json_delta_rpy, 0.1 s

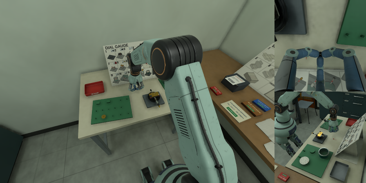R 554 46 49, -1 0 -100, 50 86 0, 8, tips 0 -12 132, 11 6 132, -10 6 132. Base. Head -17 50. Camera 48 188 649, 62 -19 -77, -29 -96 0

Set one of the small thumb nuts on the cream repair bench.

{"arm": {"position": {"x": 0.4, "y": 0.0, "z": -13.7}, "grip": 0.00}}
